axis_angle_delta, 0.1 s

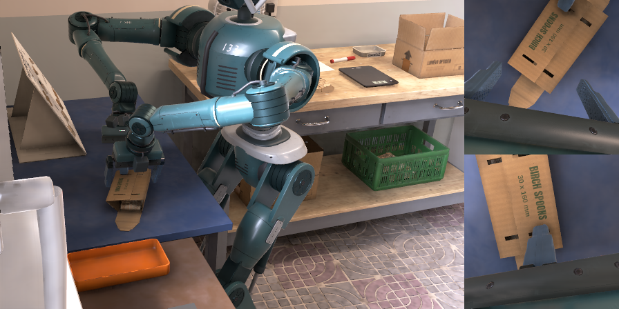R 392 -33 49, 20 33 -92, 79 -61 -5, 0. L 440 87 90, -5 -37 -93, -96 27 -6, 110. Base. Camera 1181 1336 888, -58 -68 -44, -78 63 6

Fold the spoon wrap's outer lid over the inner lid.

right position: 0.0 0.0 -0.4; rotation: -0.30 0.94 0.17 0.4; gripper: 0.0
left position: 0.9 -0.1 -0.4; rotation: 0.27 0.01 -0.96 9.3
